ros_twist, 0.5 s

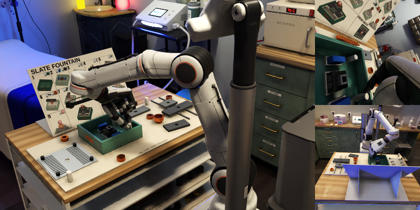R 565 16 70, -34 -30 -89, 60 -80 5, 4, tips 21 48 176, 22 83 178, 9 63 90, -14 61 80, -31 59 73. Base. Camera -447 727 740, 68 -59 -43, -67 -74 -5

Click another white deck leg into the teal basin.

twist: {linear: {x: 0.000, y: 0.000, z: -0.010}, angular: {x: 0.00, y: -0.02, z: 0.00}}
gripper: {position: 0.000}
thumb: {thumb_x: 0.002, thumb_y: 0.009, thumb_z: -0.003}
index: {index_x: 0.002, index_y: -0.008, index_z: -0.003}
middle: {middle_x: 0.000, middle_y: 0.001, middle_z: -0.002}
ring: {ring_x: -0.002, ring_y: 0.000, ring_z: -0.002}
little: {little_x: 0.000, little_y: 0.000, little_z: 0.000}
cmd_vel: {linear: {x: 0.000, y: 0.000}, angular: {z: 0.000}}
